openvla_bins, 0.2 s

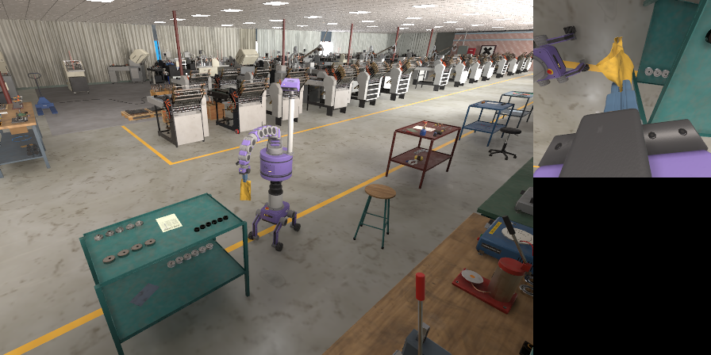R -180 26 2343, 0 90 43, -53 37 -76, 4. Base. Camera 1256, 0 -90 -43

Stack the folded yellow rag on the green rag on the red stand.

128 128 128 128 128 128 0 96 129 134
